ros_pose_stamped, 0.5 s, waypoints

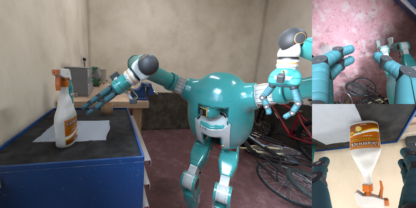R 702 -284 151, 43 -66 -62, 83 55 -1, 126, tips 0 -75 146, 12 74 147, -12 74 147. L 401 273 159, 0 0 -100, -26 -97 0, 34, tips 0 26 145, 12 -26 146, -12 -26 146. Camera 1120 220 289, -84 -50 -20, -52 85 5
right_pose: {position: {x: 0.7021, y: -0.2836, z: 0.1507}, orientation: {x: 0.424, y: 0.794, z: -0.208, w: 0.384}}
right_gripper: {position: 0.1261}
right_thumb: {thumb_x: 0.0000, thumb_y: -0.0749, thumb_z: 0.1456}
right_index: {index_x: 0.0115, index_y: 0.0737, index_z: 0.1467}
right_middle: {middle_x: -0.0115, middle_y: 0.0737, middle_z: 0.1467}
left_pose: {position: {x: 0.4008, y: 0.2727, z: 0.1591}, orientation: {x: 0.992, y: -0.129, z: -0.001, w: 0.001}}
left_gripper: {position: 0.0345}
left_thumb: {thumb_x: 0.0000, thumb_y: 0.0260, thumb_z: 0.1451}
left_index: {index_x: 0.0115, index_y: -0.0256, index_z: 0.1462}
left_middle: {middle_x: -0.0115, middle_y: -0.0256, middle_z: 0.1462}

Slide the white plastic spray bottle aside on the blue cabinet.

right_pose: {position: {x: 0.7106, y: -0.2972, z: 0.1403}, orientation: {x: 0.421, y: 0.789, z: -0.216, w: 0.391}}
right_index: {index_x: 0.0115, index_y: 0.0736, index_z: 0.1468}
right_middle: {middle_x: -0.0115, middle_y: 0.0736, middle_z: 0.1468}
left_pose: {position: {x: 0.4006, y: 0.2726, z: 0.1592}, orientation: {x: 0.992, y: -0.129, z: -0.001, w: 0.001}}
left_gripper: {position: 0.0349}
left_thumb: {thumb_x: 0.0000, thumb_y: 0.0263, thumb_z: 0.1452}
left_index: {index_x: 0.0115, index_y: -0.0259, index_z: 0.1463}
left_middle: {middle_x: -0.0115, middle_y: -0.0259, middle_z: 0.1463}
